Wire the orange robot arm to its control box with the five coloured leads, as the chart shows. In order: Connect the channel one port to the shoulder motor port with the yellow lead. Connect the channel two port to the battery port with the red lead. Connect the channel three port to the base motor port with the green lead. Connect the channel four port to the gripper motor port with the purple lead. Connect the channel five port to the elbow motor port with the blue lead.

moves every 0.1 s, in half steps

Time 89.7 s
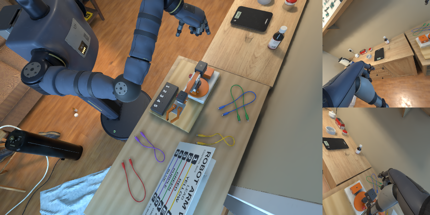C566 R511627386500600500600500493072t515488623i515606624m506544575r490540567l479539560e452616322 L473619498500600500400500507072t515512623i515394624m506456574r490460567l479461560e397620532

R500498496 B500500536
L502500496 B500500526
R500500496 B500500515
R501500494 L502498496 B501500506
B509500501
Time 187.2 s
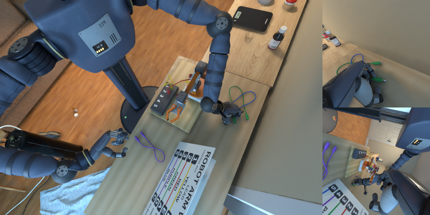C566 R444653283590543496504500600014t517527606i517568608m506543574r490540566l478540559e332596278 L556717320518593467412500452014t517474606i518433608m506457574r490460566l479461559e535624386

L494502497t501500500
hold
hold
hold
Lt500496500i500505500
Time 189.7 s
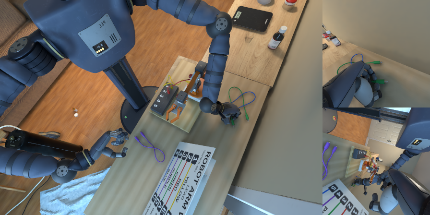C566 R444653283590543496504500600014t517527606i517568608m506543574r490540566l478540559e332596278 L555717320518593467412500452002t518466606i519443607m506456566r490458559l478459554e534624385

Lt500506500i499490501m500503505r500501507l500500504
Lt500506501m500502505l500500502
Lt499505500m500500505l500500502
Lt499504500r500500501
Li499499500
Ll501501501
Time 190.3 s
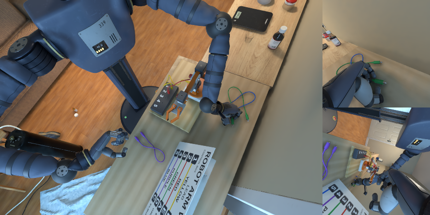C566 R444653283590543496504500600014t517527606i517568608m506543574r490540566l478540559e332596278 L555717320518593467412500452015t517475606i517433608m506457574r490460566l478460558e534624385

Li499498500
hold
Lt500500501l500501501
Lt500501500i500500499
Lt500498499i500503499m500500499r500500499l500500499
Lt500495498i501506498m500500497r500500497l501500497
Lt500493498i501507498l501499497
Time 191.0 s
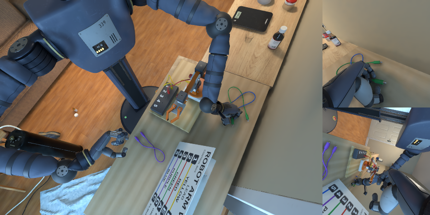C566 R444653283590543496504500600014t517527606i517568608m506543574r490540566l478540559e332596278 L555717320518593467412500452013t517473605i518435607m506457573r490460565l479461558e534624385

Lt500501501i499498501m500500501r500500501l500500502
Lt500503502l500500502
L500498500i499496502
L500492500l500500501
L500482500
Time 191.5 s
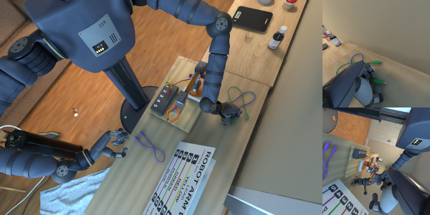C566 R444653283590543496504500600014t517527606i517568608m506543574r490540566l478540559e332596278 L555717320518593467412500452014t517473606i517433608m506457574r490460566l479461559e535624385

L500474504
L497470512
L497468526500502498500
L496472532
L497480530
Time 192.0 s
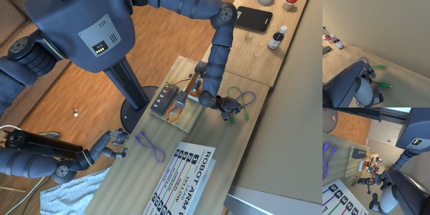C566 R444653283590542496504500600014t517527606i517568608m506543574r490540566l478540559e332596278 L554709324518593467412500452014t517474607i517433608m506457574r490460566l478461560e539619391

L498484520
L497492510
hold
hold
hold
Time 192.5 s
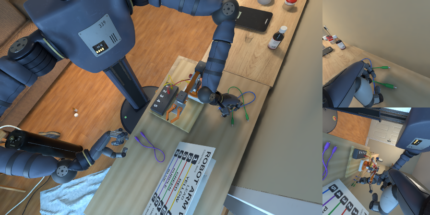C566 R444653283590543496504500600014t517527606i517568608m506543574r490540566l478540559e332596278 L554707327518593467412500452014t517474607i517433608m506457574r490460566l478461560e540617393

L499508492500504500500
L498518480500508500500
L497528470500510500500
L498532464500512500500
L499528472500510500500
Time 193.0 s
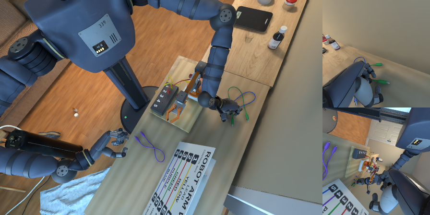C566 R444653283590543496504500600014t517527606i517568608m506543574r490540566l478540559e332596278 L553712321516593466409500459014t517474607i517433608m506457574r490460566l478461560e537621389

L499522488500506500500
L496516496
L494512497
L492508497
L490506497
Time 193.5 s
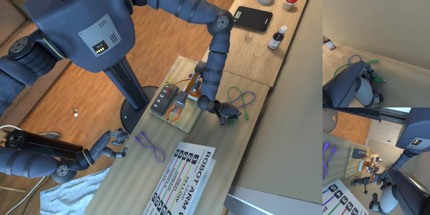C566 R444653284590543496504500600014t517527606i517568608m506543574r490540566l478540559e332596278 L552717319515593466408500462014t517474607i517433608m506457574r490460566l478461560e535623386

L490504497
L494502497
hold
L498502500
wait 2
Lt501495500i501505500
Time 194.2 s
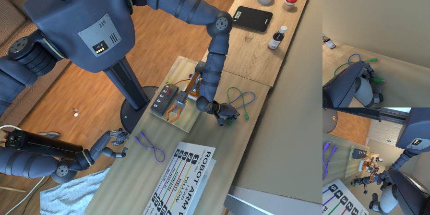C566 R444653283590543496504500600014t517527606i517568608m506543574r490540566l478540559e332596278 L551717318515593466408500461013t517473606i517433608m506457574r490460566l478461560e535624386

hold
Lt500496500i500505500
Li501505500
Lt500499500i501505500
Lt500498500i500500499
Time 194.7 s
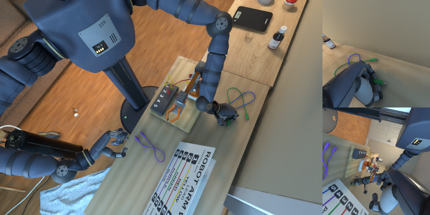C566 R443653283590543496504500600014t517527606i517568608m506543574r490540566l478540559e332596278 L551717318515593466408500462005t518469606i519440608m506457574r490460566l478461560e535624386

L500500500t500499499i500503498
Lt500496498i501506497m500500498r500499498l501500498
L502500500t500493497i501509497m500500497r500500497
Lt500494498i501506498m500500497r500500497l501500497
L500500500t500497499i500503499m500500497r500500497
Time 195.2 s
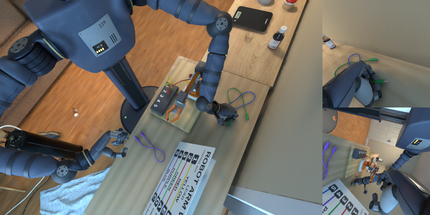C566 R444653283590543496504500600014t517527606i517568608m506543574r490540566l478540559e332596278 L551717318515593466408500462001t517466606i519444607m506457571r490460563l479461557e535624386

Lm500500497r500500497l501500498
L500502500m500500497r500500497l500500498
Lm500500497l500500498
Lt501497499i501504499r500499498l500499498
Lm500499498
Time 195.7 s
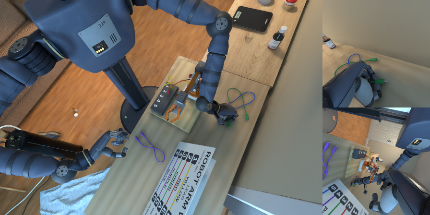C566 R443653283590542496504500600014t517527606i517568608m506543574r490540566l478540559e332596278 L551717318515593466408500461001t517466606i519444607m506457566r490460559l479460554e535624386

Lr500499498l500499499
Lt500495498i500505498m500499498l500499498
Li501506498m500499498r499499498
Lt501493497i501507497
Lr500499499l500499499
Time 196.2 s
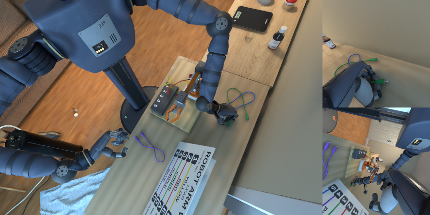C566 R443653283590543496504500600014t517527606i517568608m506543574r490540566l478540559e332596278 L551717318515593466408500461001t517466606i519444607m506455564r490458557l478459552e535624386

Lt501492496i501508496m500500499r500499499
hold
Lr500499499
Lt501493497i501506497m500500501r500499500
Lt500499499i500499499m500501505r500500503l500500502
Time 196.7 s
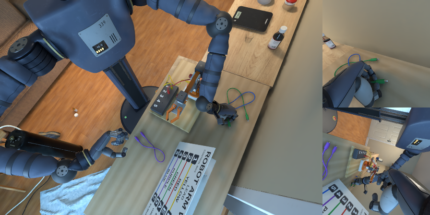C566 R443653283590543496504500600014t517527606i517568608m506543574r490540566l478540559e332596278 L551717318515593466408500461001t518466606i519445607m507455563r490457556l478458551e535624386

Lt500505501i499491500m500501509r500502509l501503505
Lt500506500i499488501m500501509r500501506l501503507
Lt500509501i499489501r500501504
Lt499508501i499494500m500500503r500500502l500500504
Lt499506501i499497500r500500502l500500502
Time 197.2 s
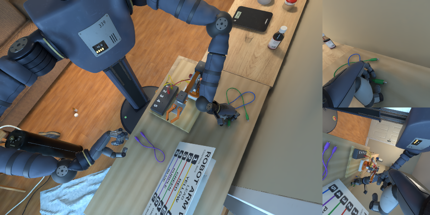C566 R443653283590543496504500600014t517527606i517568608m506543574r490540566l478540559e332596278 L551717318515593466408500461013t518472606i518433608m507457573r490459563l479461558e535624386

Lt499504501r500500502
Lt500499500i500502499r500501501
Lt500495499i501505498m500500498r500501499l500500498
Lt500492498i501507498m500500497r500500497l501500497
Lt500493498i501506498m500500497
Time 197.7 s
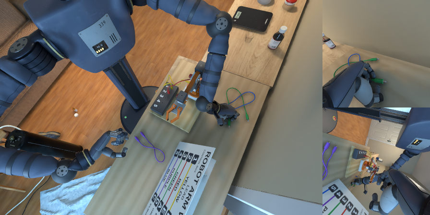C566 R443653283590543496504500600014t517527606i517568608m506543574r490540566l478540559e332596278 L551718318515593466408500462010t518471605i518436606m507456572r490460564l479461558e535624386

Lt499503501i499497502m500500502r500500502l500500502
Lt500505502m500500502r500500502l500500502
Lt500506502m500500502r500500502
Lt500504502i500498501m500500501r500500501
hold
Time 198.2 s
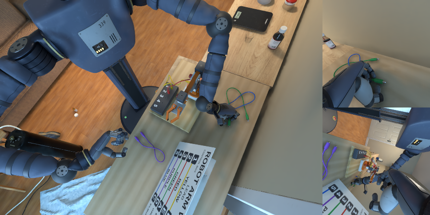C566 R443653284590542496504500600014t517527606i517568608m506543574r490540566l478540559e332596278 L551717318515593466408500461013t518473606i517433608m507457574r490460565l479461559e535624386

Li500498500
L500500500t499502501
L500496500
L500490500t499502501i500501500
L498480502500498500500t500500501
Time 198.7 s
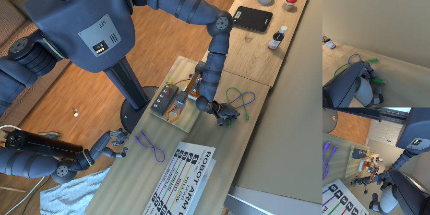C566 R444653283590543496504500600014t517527606i517568608m506543574r490540566l478540559e332596278 L551716318515593466408500462016t517475607i517432608m507457574r490460566l479461559e535623386

L496472504500494500500t500499499
L485470508500486500500
L474470515500478500500
L474476515498476500500
L481484512500480500500
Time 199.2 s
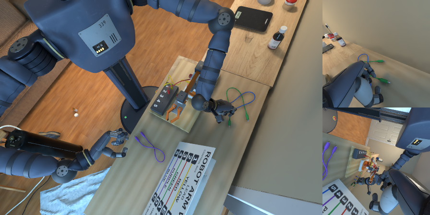C566 R444653283590543496504500600014t517527606i517568608m506543574r490540566l478540559e332596278 L547709321520592467414500449015t517474606i517433608m507457574r490460566l479461559e536621386

L487494507
L496498504500496500500
L500500502
hold
hold
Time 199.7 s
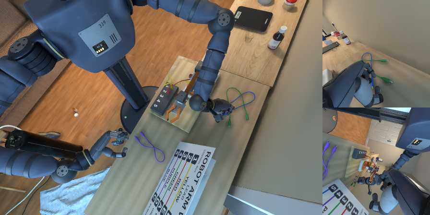C566 R444653283590543496504500600014t517527606i517568608m506543574r490540566l478540559e332596278 L545708322521593469417500444015t517474606i517433608m507457574r490460566l479461559e536621386

L502500498502512502500
L507502495502526502500
L513502491502544500500
L516502488504558500500
L519502488506564501500
